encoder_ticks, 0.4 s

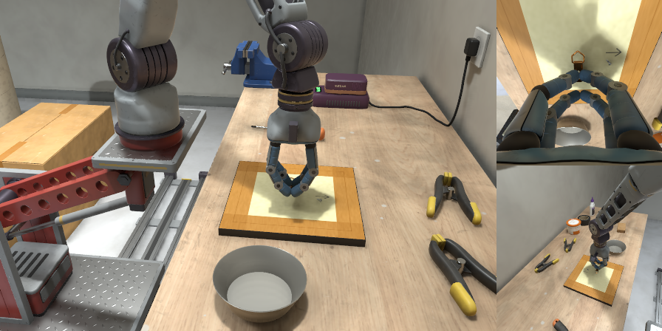R joints 36 21 120 -6 35 -31, 653 -289 64, 1 -8 -100, 100 -1 1, 0, tips 18 -6 147, 18 7 147, -18 7 146, -18 -5 146. Torso joints 405. Camera 659 -971 478, -11 87 -48, 99 12 0
2459,2291,3419,1978,2449,1698,0,18,-6,147,18,7,147,-18,7,146,-18,-5,146,405

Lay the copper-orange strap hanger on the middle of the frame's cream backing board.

2436,2319,3446,1974,2397,1728,0,18,-1,144,18,0,144,-18,1,143,-18,1,143,405
